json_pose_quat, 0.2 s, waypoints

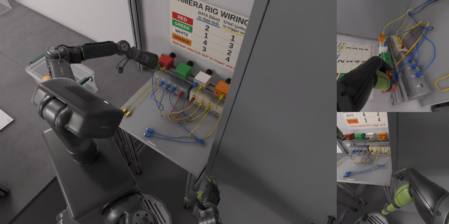R 312 -144 136, -14 61 -78, 98 22 0, 96, tips 15 -12 123, 21 106 124, 4 106 125, -13 107 122, -28 104 102. L 498 484 176, 57 21 -80, -43 90 -7, 3, tips 16 -35 125, 17 -60 126, 7 -45 63, -10 -43 56, -22 -42 51. Base. Camera 60 -356 1085, 30 50 -81, 85 -53 -1
{"right": {"position": [0.312, -0.144, 0.136], "rotation": [0.260, -0.591, -0.735, -0.206], "gripper": 0.096, "thumb": [0.015, -0.012, 0.123], "index": [0.021, 0.106, 0.124], "middle": [0.004, 0.106, 0.125], "ring": [-0.013, 0.107, 0.122], "little": [-0.028, 0.104, 0.102]}, "left": {"position": [0.498, 0.484, 0.176], "rotation": [0.316, -0.221, 0.922, 0.036], "gripper": 0.003, "thumb": [0.016, -0.035, 0.125], "index": [0.017, -0.060, 0.126], "middle": [0.007, -0.045, 0.063], "ring": [-0.010, -0.043, 0.056], "little": [-0.022, -0.042, 0.051]}, "base": [0.000, 0.000, 0.000]}

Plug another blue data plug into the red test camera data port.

{"right": {"position": [0.311, -0.144, 0.136], "rotation": [0.261, -0.592, -0.735, -0.205]}, "left": {"position": [0.499, 0.483, 0.178], "rotation": [0.317, -0.203, 0.924, 0.064], "gripper": 0.000, "thumb": [0.019, -0.062, 0.114], "index": [0.020, -0.033, 0.114], "middle": [0.007, -0.044, 0.063], "ring": [-0.010, -0.042, 0.056], "little": [-0.021, -0.042, 0.051]}}
